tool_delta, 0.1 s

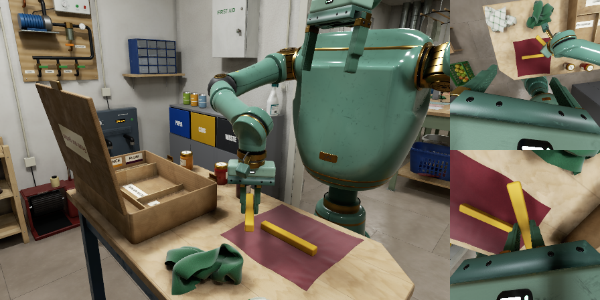R 66 353 646, 0 100 0, -100 0 8, 20. L 193 6 571, -12 99 -6, -39 0 92, 110. Base. Camera 438, 0 30 95, 100 -1 0

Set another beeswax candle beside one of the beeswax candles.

R505484499500500482491 L500500500 B500500500
